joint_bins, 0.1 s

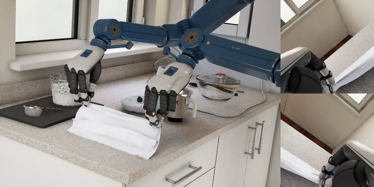R joints -26 47 32 103 59 -60 -11, 507 -707 106, 0 0 -100, 100 -3 0, 0, tips 21 56 178, 33 72 178, 9 72 179, -14 61 80, -31 60 72. L joints 50 -17 -90 82 13 -92 87, 509 -397 107, 0 -3 -100, -99 13 0, 0, tips 22 -60 175, 33 -77 178, 8 -76 177, -15 -61 80, -31 -59 73. Torso joints 620. Camera 1674 309 532, -81 -54 -24, -57 82 8

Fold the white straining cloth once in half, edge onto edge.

132 131 127 128 128 125 131 0 128 128 128 128 128 128 128 128 128 128 128 128 128 128 128 132 129 130 130 131 129 128 1 128 128 128 128 128 128 128 128 128 128 128 128 128 128 128 128
